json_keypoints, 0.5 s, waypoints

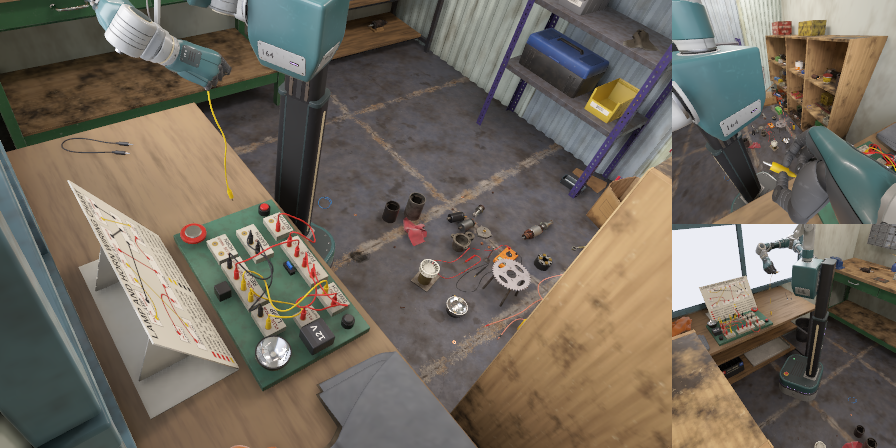R 299 -55 1152, -58 -19 -79, -31 95 0, 1, tips 18 35 106, 19 56 108, 7 45 64, -10 42 57, -22 42 51. Base. Camera 1112 546 1791, -64 -19 -74, -43 89 14
{"arm": {"points": [369.6, -32.2, 1246.2, 302.7, -65.1, 1151.6, 296.3, -45.5, 1151.5], "thumb": [18.1, 34.9, 106.3], "index": [18.8, 56.3, 107.9], "middle": [6.7, 44.7, 64.0], "ring": [-9.7, 42.4, 57.0], "little": [-21.6, 41.7, 51.5]}, "base": [0.0, 0.0, 0.000]}

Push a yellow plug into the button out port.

{"arm": {"points": [368.1, -29.1, 1245.4, 301.1, -61.7, 1150.9, 294.8, -42.7, 1150.8], "thumb": [18.2, 38.4, 104.9], "index": [19.5, 52.2, 105.7], "middle": [6.7, 44.7, 64.1], "ring": [-9.8, 42.3, 56.9], "little": [-21.3, 41.8, 51.5]}}
